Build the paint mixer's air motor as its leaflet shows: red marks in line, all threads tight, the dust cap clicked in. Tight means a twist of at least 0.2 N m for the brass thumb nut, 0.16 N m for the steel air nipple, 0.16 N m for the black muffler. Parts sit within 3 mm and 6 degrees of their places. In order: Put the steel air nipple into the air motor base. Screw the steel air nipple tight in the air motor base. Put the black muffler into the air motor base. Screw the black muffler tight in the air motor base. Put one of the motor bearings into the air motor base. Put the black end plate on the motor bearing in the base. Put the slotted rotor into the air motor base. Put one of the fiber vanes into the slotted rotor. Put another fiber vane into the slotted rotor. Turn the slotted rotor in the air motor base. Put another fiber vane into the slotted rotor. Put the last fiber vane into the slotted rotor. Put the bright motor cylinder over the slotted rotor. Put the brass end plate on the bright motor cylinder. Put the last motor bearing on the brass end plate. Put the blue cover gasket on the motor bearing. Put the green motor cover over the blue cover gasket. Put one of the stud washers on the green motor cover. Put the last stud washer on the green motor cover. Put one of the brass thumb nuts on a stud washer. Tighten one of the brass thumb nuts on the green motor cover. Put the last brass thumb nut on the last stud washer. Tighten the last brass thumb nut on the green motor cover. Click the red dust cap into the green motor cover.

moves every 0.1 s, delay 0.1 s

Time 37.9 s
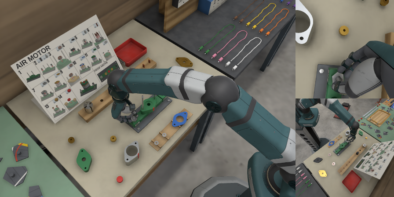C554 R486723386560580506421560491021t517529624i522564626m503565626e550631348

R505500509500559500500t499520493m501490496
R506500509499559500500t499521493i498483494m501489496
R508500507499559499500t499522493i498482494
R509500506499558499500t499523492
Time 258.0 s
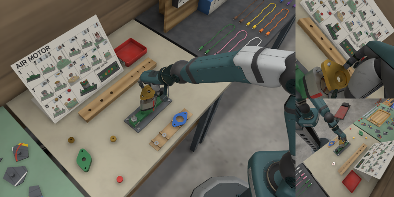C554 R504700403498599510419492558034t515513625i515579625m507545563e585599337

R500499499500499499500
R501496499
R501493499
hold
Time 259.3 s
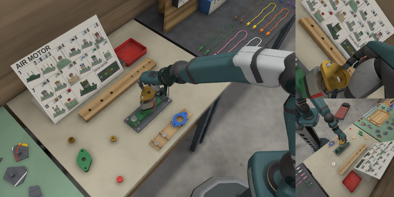C554 R504701402498599510418493557033t515513625i515579626m507545563e585599337

hold
R500503500497501497500
R499506501494502495500
R499511501495502496500
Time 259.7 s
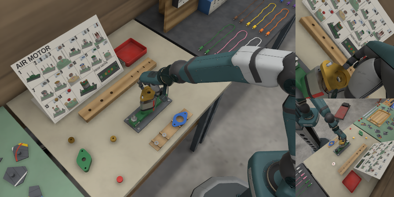C554 R504702402501600508418496558033t515513625i515579626m507545563e585599337

R500513500
R500512499
R500509500
R500505500
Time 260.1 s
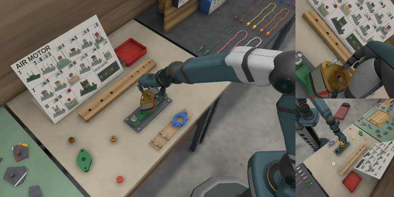C554 R504707402503600505419500559033t515513625i515579626m507545563e582601340

R500502500
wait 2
R500501500t502513498i501487498
Rt500501500i500500501
Rt500498500i500502500
Rt500496500i500504500
Rt500491500i500509499m500499503
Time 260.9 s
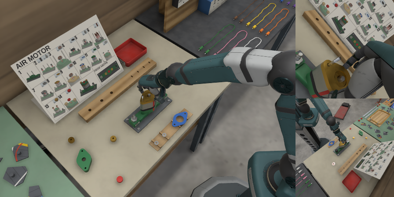C554 R504708402503600505419500559036t514511625i515581626m507545563e581602340

Ri500510500m500499506
Rt500495500i500506500
Rt501499500m500500506
R501494503499501500500t501504500i501496500m500500506
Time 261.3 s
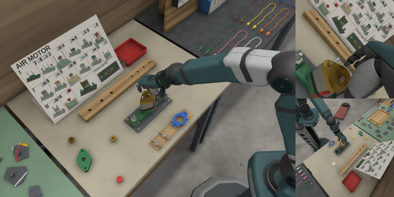C554 R503708402503600505419500559048t514503625i515590626m507543568e581602340

R503484509499503500500t501512500i501489500m500500503
R508482519500505501500t500501500i500499500m500500503
R514489531500508501500t500508500i500493500m499500500
R517501541499510501500t499499500i499501500m500500502
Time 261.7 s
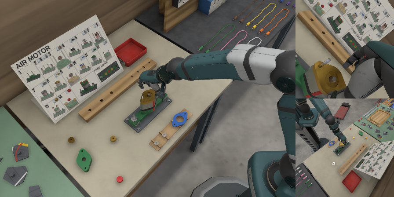C554 R505703406503600504421500562038t516511625i516583626m507543573e583601340

R520510548499511501500m500500501
R521518549500511501500t500500499i500498500
R522525546500510501500t501507499i501491499m500500499
R521530544500510502500t501500500i500500499m500500501
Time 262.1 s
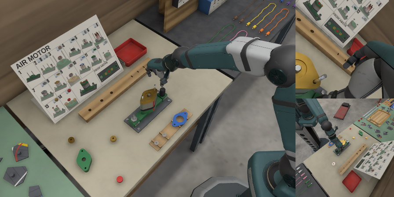C554 R512706424502600502431500573038t515510625i515583626m506543574e582605349

R520531544500510502500t500510499i500492499m500500499
R519530545501509502500t500499500i499500500m500500501
R520529545501508501500t500506500i500493500m500500499
R517526537500507501500t500499500i500502500m500500501
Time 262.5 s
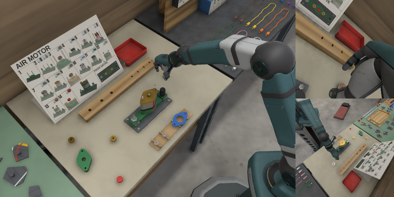C554 R520718441500600501442499582027t515517624i515576625m506543574e580614361

R512522525500505501500
R507518514501503501500
R505517506
R503514502
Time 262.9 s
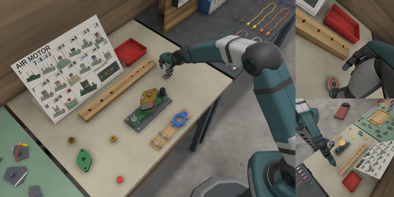C554 R524728453499600501449498586029t515517624i515577625m506543574e579622369

hold
hold
hold
hold
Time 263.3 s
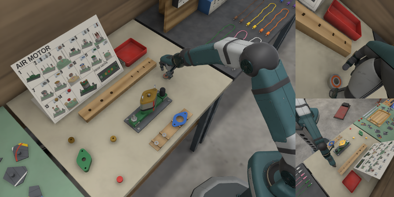C554 R525731453499600502449498586029t515516624i515578625m506543575e579624371

R501507500
R501514500
R501513500
hold
R501501499
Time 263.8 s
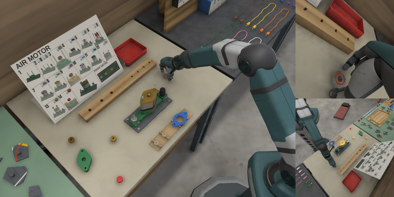C554 R525735453499600502449498586029t515516624i515578625m506543575e578626372

Rt500505501i500496501
hold
Ri500495500
Rt499505500i500494500
